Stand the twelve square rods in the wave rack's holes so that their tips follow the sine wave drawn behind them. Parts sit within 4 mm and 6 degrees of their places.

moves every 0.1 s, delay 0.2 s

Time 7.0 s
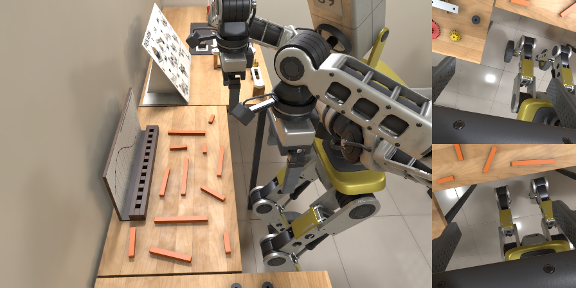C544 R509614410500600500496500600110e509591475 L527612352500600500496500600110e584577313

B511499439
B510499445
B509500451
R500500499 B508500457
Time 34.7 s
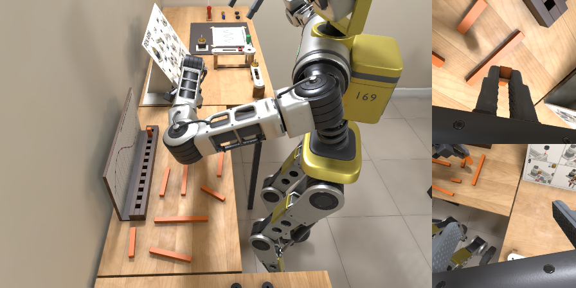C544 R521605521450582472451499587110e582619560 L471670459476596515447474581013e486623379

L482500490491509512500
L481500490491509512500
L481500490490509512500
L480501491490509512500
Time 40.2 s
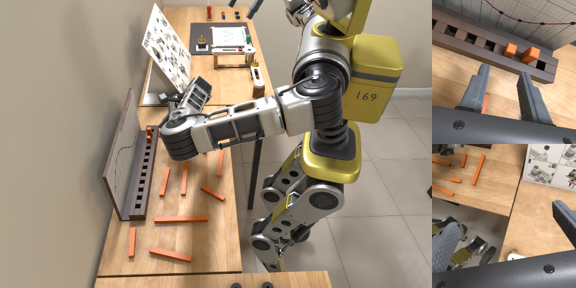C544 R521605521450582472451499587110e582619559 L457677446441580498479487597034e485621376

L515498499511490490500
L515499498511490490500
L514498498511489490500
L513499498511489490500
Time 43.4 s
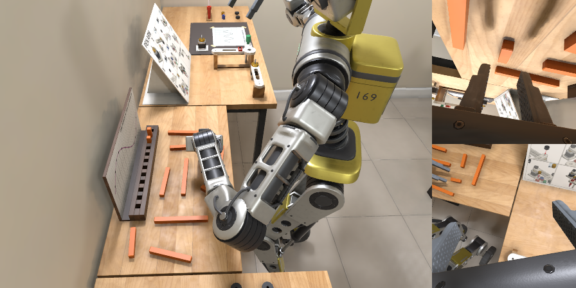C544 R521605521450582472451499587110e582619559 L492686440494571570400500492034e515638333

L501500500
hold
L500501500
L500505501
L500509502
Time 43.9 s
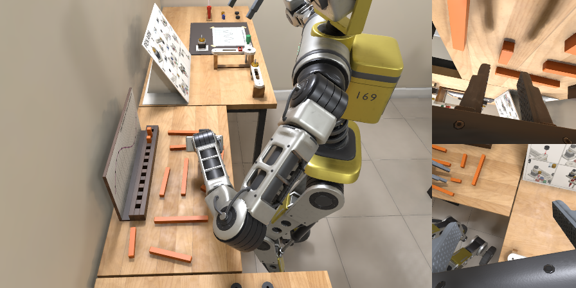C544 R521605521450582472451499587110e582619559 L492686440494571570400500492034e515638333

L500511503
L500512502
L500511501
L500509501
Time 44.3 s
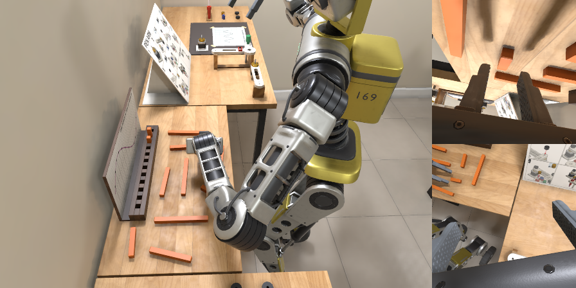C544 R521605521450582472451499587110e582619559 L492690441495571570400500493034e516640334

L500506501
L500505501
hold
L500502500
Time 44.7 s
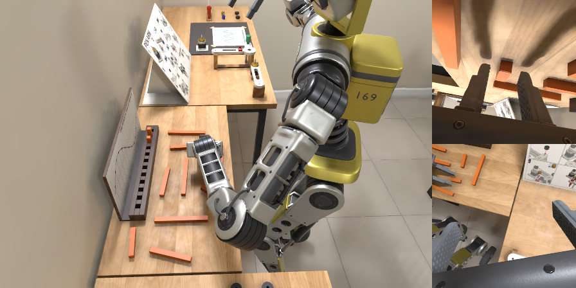C544 R521605521450582472451499587110e582619559 L492693442495571570400500493034e516641335

hold
hold
hold
L500500500500500500466
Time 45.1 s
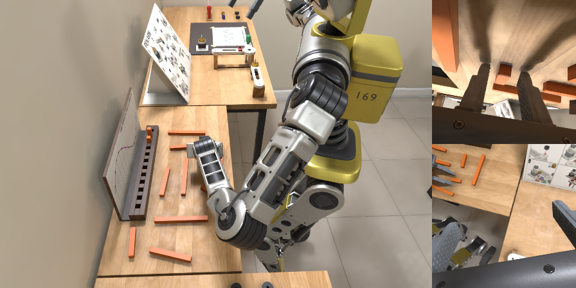C544 R521605521450582472451499587110e582619559 L492694442494571570400500492034e516641335

hold
hold
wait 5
L500491500
L499481500
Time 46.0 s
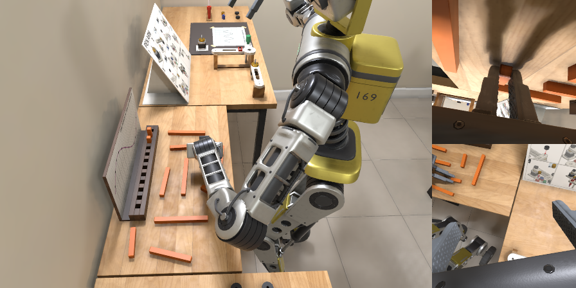C544 R521605521450582472451499587110e582619559 L492694442495571570400500493013e516641335

L497473500498502502500
L496470500495505505500
L495474500492508507500
L494480500490510508500
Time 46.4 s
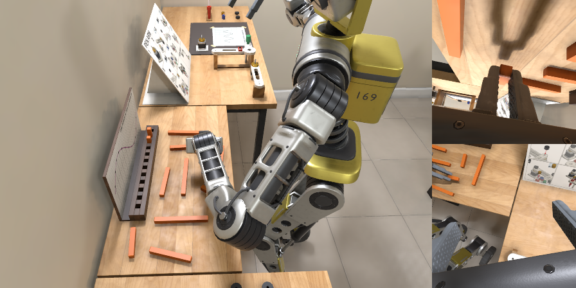C544 R521605521450582472451499587110e582619559 L492685442494572569400497495013e514638335

L493484500489510509500
L491487499489510510500
L491490499489510510500
L490492499489511510500
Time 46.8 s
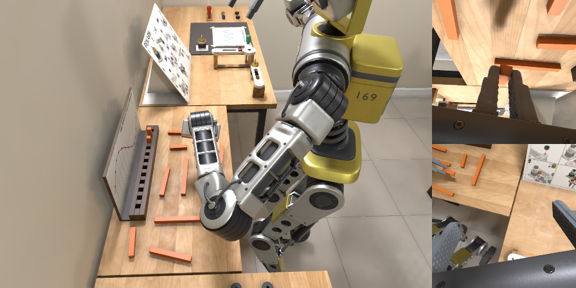C544 R521605521450582472451499587110e582619559 L489677441493581558402485510013e506635340

L489493500489511510500
L488494500489510509500
L488495499489510509500
L487496499489510510500
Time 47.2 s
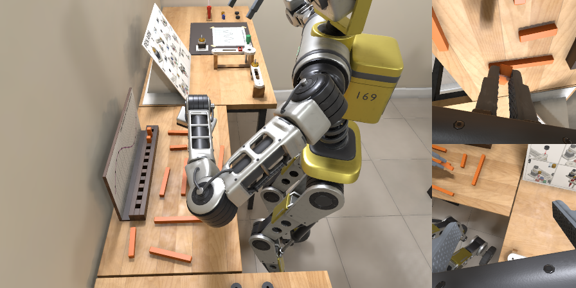C544 R521605521450582472451499587110e582619559 L484673441489589545408474529013e500632346

L486497499489510510500
L487498499490510510500
L486498498490510510500
L486498499489511509500
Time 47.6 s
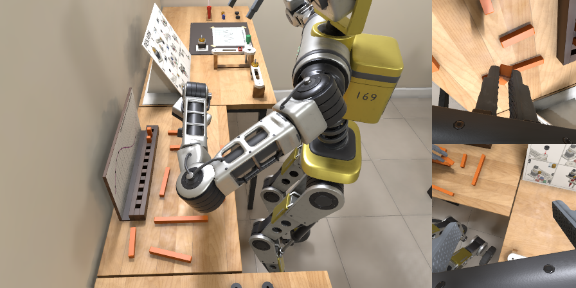C544 R521605521450582472451499587110e582619559 L479672441482593532418468547013e495629352

L486499500489510509500
L487499500489510510500
L486500499489510510500
L485500499489510510500
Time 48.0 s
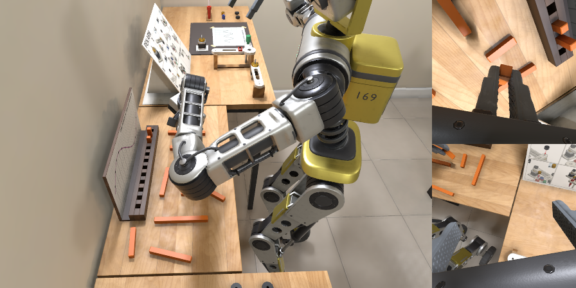C544 R521605521450582472451499587110e582619559 L473671440473594520432466565013e491626358

L484500499489511510500
L484499499490511510500
L484500499490510510500
L483500500489510510500
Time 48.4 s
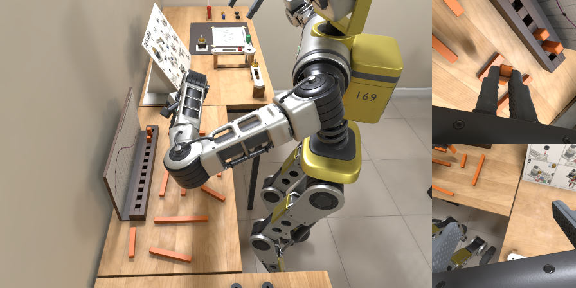C544 R521605521450582472451499587110e582619559 L466671440462592510448470580013e488623362

L484501501489510509500
L484501501489510509500
L484501500489510510500
L484501500490511510500
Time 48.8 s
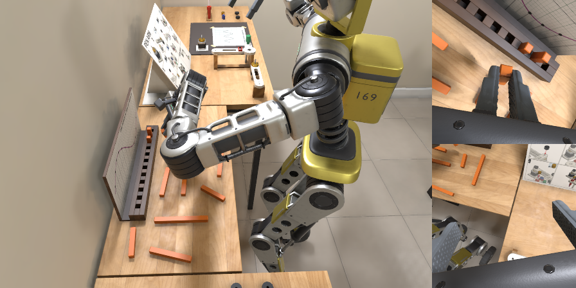C544 R521605521450582472451499587110e582619559 L459671440450586502465478591013e486620367

L485502500490511510500
L485502500490510510500
L487502500490509509500
L488503500491508507500
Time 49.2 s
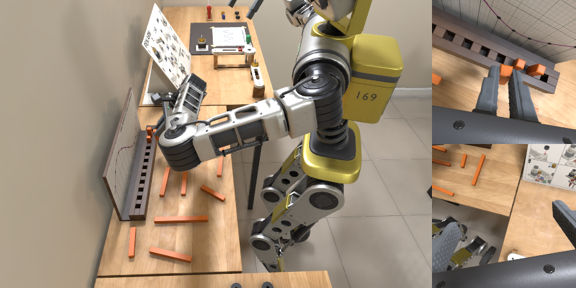C544 R521605521450582472451499587110e582619559 L452672440437578498483489598013e485618370

L489506500494505505500
L489509499497503503500
L492511500499502502500
L496511500
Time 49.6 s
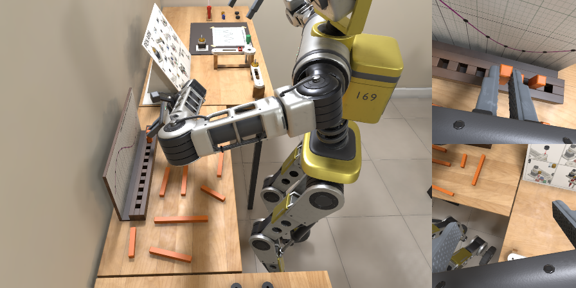C544 R521605521450582472451499587110e582619559 L447674440430571496493499600013e485618372

L499508500
L500505499
hold
hold
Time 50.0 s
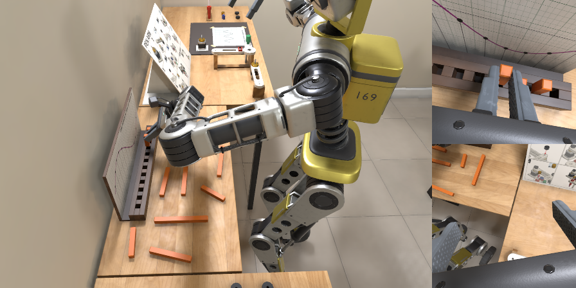C544 R521605521450582472451499587110e582619559 L445678439429570496495500600013e485620372

hold
L500501501
L500502501499501499500
L500503500
L500503500500500500500
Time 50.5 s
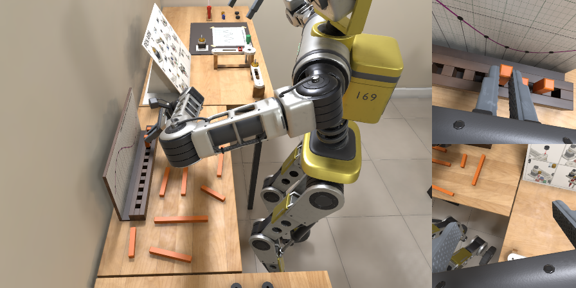C544 R521605521450582472451499587110e582619559 L445679439429571496495500600013e485620372

L500503500
L500503500
L500504499
L500505500
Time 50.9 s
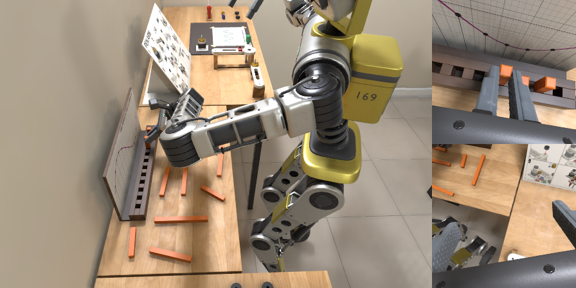C544 R521605521450582472451499587110e582619559 L445680440429571496495500600013e485621372

L500506500
L500506500
L500507500
L500507500
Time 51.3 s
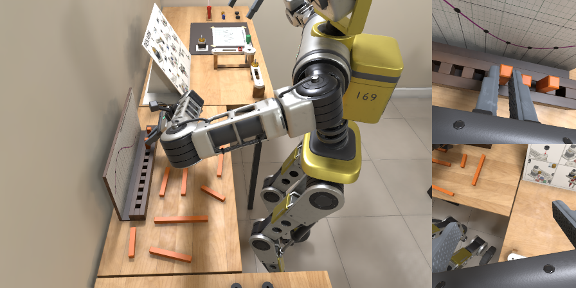C544 R521605521450582472451499587110e582619559 L445682439429571496495500600013e486622373

L500507500
L500506500
L500504500
hold
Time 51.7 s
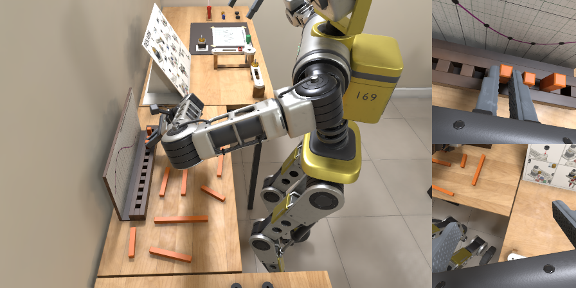C544 R521605521450582472451499587110e582619559 L445685439429571496495500600013e486623373

hold
hold
L500500500500500500514
L500500500500500500508
hold
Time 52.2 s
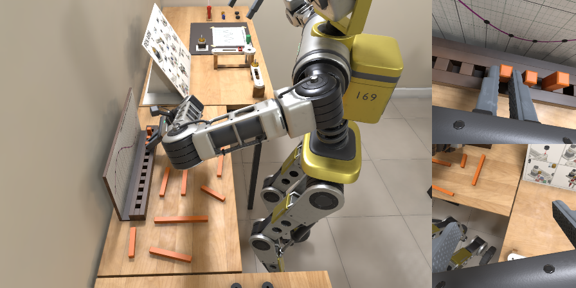C544 R521605521450582472451499587110e582619559 L445686439429571496495500600013e486623373

hold
hold
hold
L504496500
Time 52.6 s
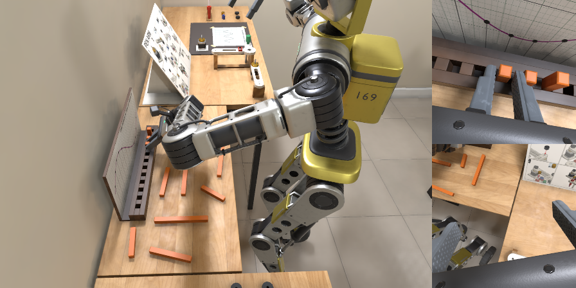C544 R521605521450582472451499587110e582619559 L445686439429571496495500600021e486623373

L509491500
L514486501
L516484501501498500500
L514487501506494500500
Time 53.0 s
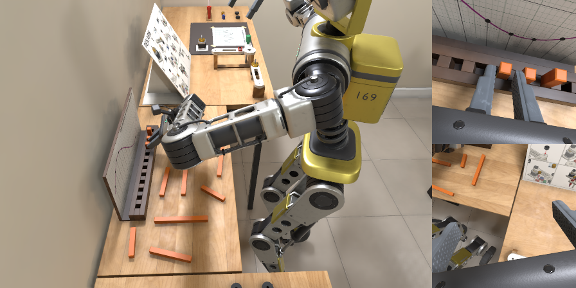C544 R521605521450582472451499587110e582619559 L448683439429571497495500600021e486622372

L511491501511490501513
L509494500512487501500e500501500
L507495500512487501500e498495502
L506495501513487501500e497493503
